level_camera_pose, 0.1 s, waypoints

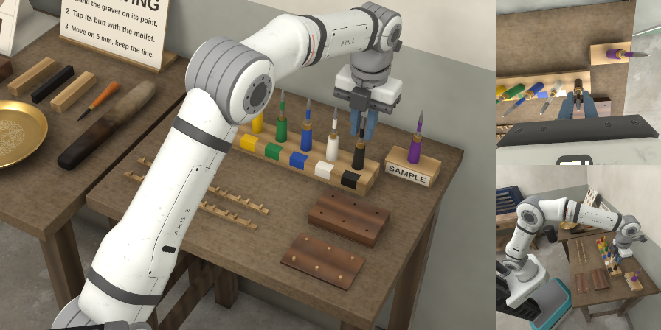R 208 913 1086, -1 100 -1, 87 0 -50, 17. Base. Camera 1039, 0 68 74, 100 1 0
R552728521499600499587500450017 B500500500

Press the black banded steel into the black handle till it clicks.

R551728521500600500587500450019 B499500500
